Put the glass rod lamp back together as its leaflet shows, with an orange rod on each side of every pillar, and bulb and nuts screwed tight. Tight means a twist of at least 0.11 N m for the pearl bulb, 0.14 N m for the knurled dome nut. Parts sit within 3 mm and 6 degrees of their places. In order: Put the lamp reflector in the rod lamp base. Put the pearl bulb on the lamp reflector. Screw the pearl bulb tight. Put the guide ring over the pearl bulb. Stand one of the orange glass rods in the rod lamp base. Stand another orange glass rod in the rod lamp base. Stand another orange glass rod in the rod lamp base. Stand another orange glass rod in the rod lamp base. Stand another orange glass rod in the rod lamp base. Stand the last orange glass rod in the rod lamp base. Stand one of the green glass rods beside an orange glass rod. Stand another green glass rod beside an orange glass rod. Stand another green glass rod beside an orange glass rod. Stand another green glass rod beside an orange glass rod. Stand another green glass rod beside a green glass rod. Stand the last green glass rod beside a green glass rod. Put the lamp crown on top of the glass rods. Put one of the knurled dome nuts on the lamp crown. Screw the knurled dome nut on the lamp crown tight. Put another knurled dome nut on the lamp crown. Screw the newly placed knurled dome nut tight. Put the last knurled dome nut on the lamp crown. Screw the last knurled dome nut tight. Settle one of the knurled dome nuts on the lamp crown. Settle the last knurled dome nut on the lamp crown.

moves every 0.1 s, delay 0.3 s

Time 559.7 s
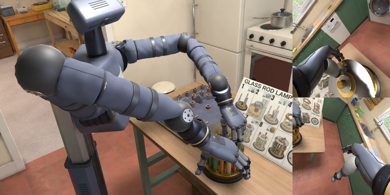C530 R534640384500600500600500496096t515488623i521606624m504606625r487607622l472604602e446548365 L562674455500600500462500592029t515475624i524431625m507431626r490460566l479461560e535607553

L500501500500483500500
L500500499500483500500
L500500499500483500500
L500499500500482500500
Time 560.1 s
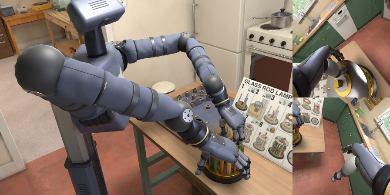C530 R534640384500600500600500496096t515488623i521606624m504606625r487607622l472604602e446548365 L562674455500600500440500580029t515475624i524431625m507431626r490460566l479461560e535607552

L500499501500482500500
L500500501500482500500
L500501500500482500500
L500501500500483500500
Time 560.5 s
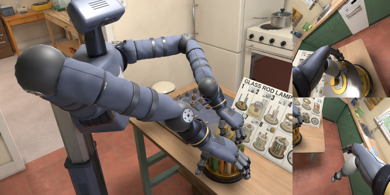C530 R534640384500600500600500496096t515488623i521606624m504606625r487607622l472604602e446548365 L562674455500600500423500564029t515475624i524431625m507431626r490460566l479461560e536607550

L500500500501483500500
L500499500501482500500
L500499500500482500500
L500500500500483500500
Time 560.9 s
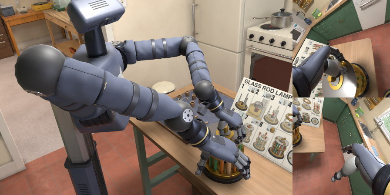C530 R534640384500600500600500496096t515488623i521606624m504606625r487607622l472604602e446548365 L562674455500600500408500538029t515475624i524431625m507431626r490460566l479461560e536609544

L500500500500483500500
L500500501500482500500
L499500500500482500500
L499500500501482500500
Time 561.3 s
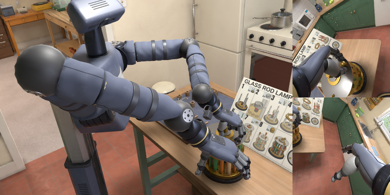C530 R534640384500600500600500496096t515488623i521606624m504606625r487607622l472604602e446548365 L562674455500600500401500516029t515475624i524431625m507431626r490460566l479461560e537610540

L500500500501483500500
L500500499500483500500
L500500500500482500500
L500500500500482500500e497510485
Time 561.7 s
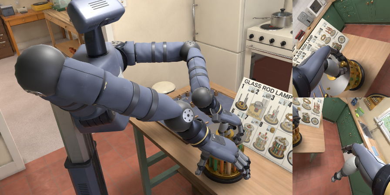C530 R534640384500600500600500496096t515488623i521606624m504606625r487607622l472604602e446548365 L562674455500600500401500485029t515475624i524431625m507431626r490460566l479461560e536611531

L499500500500483500500
L499501500501483500500
L500500500501482500500
L500500500500482500500
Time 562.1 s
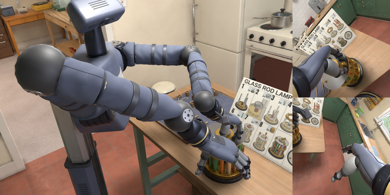C530 R534640384500600500600500496096t515488623i521606624m504606625r487607622l472604602e446548365 L561674455500600499409500459029t515475624i524431625m507431626r490460566l479461560e535615525

L500500501500482500500
L500500501500483500500
L500500501500484500500
L500500500500484500500e496508488
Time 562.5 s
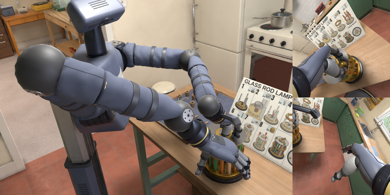C530 R534640384500600500600500496096t515488623i521606624m504606625r487607622l472604602e446548365 L561674455500600500423500436029t515475624i524431625m507431626r490460566l479461560e534616518

L500499500500486500500
L500499500500489500500
L500500500500492500500
L499501500500495500500
